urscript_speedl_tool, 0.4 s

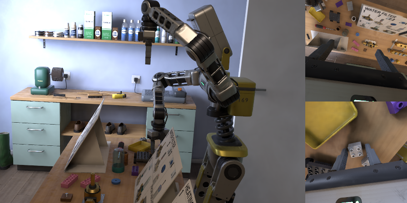R 63 689 1733, 0 100 -1, 84 0 54, 47. L -11 160 1408, 0 100 0, 2 0 -100, 110. Base. Camera 706, 1 23 97, 100 -6 0

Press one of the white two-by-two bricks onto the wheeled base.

speedl(in_tool([0.000, 0.001, -0.001, 0.00, 0.00, 0.00]), a=5) # right
rq_move(207) # right
speedl(in_tool([0.000, 0.000, 0.000, 0.00, 0.00, 0.00]), a=5) # left
rq_move(0) # left
set_base([0.000, 0.000, 0.000])
